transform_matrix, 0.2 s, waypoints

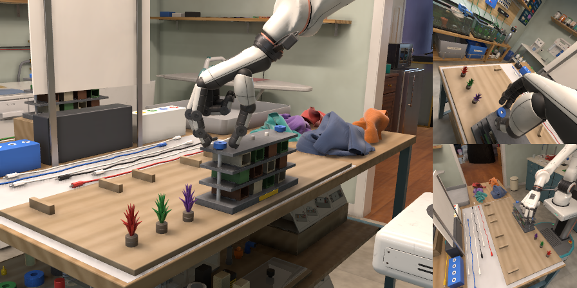R 520 176 1014, 3 3 -100, 85 52 4, 34, tips 22 38 177, 34 94 178, 9 94 178, -14 57 94, -30 55 85. Base. Camera -74 975 1233, 59 -78 -23, -79 -61 3
matrix: -0.521 0.853 0.025 0.520 0.853 0.521 0.034 0.176 0.016 0.039 -0.999 1.014; gripper: 0.034; thumb: 0.022 0.038 0.177; index: 0.034 0.094 0.178; middle: 0.009 0.094 0.178; ring: -0.014 0.057 0.094; little: -0.030 0.055 0.085
base: 0.000 0.000 0.000

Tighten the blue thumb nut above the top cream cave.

matrix: -0.641 0.767 0.026 0.520 0.767 0.640 0.045 0.176 0.018 0.049 -0.999 1.014; index: 0.034 0.093 0.177; ring: -0.014 0.057 0.093; little: -0.030 0.056 0.084
base: 0.000 0.001 0.000
